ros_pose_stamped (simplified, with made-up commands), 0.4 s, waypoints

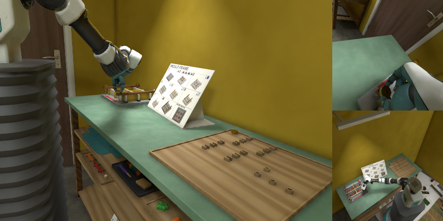R 509 -405 874, -1 0 -100, 68 73 -1, 10, tips 15 29 123, 16 65 125, 6 43 72, -10 40 63, -21 39 57. Base. Camera -813 -345 1126, 93 -25 -27, -25 -97 5
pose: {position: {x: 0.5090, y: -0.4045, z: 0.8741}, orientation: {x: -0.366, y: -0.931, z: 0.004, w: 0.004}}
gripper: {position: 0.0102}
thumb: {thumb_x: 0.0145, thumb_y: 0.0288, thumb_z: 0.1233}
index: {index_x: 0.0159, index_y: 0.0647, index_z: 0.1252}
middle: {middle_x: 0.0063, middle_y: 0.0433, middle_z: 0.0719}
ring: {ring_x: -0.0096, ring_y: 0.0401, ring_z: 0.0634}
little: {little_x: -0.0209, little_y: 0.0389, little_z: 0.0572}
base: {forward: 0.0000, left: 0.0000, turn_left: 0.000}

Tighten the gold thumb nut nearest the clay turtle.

pose: {position: {x: 0.5084, y: -0.4048, z: 0.8747}, orientation: {x: -0.692, y: -0.721, z: -0.002, w: 0.003}}
gripper: {position: 0.0000}
thumb: {thumb_x: 0.0191, thumb_y: 0.0552, thumb_z: 0.1133}
index: {index_x: 0.0202, index_y: 0.0354, index_z: 0.1123}
middle: {middle_x: 0.0063, middle_y: 0.0434, middle_z: 0.0672}
ring: {ring_x: -0.0095, ring_y: 0.0401, ring_z: 0.0586}
little: {little_x: -0.0199, little_y: 0.0389, little_z: 0.0542}
base: {forward: 0.0000, left: -0.0001, turn_left: 0.000}
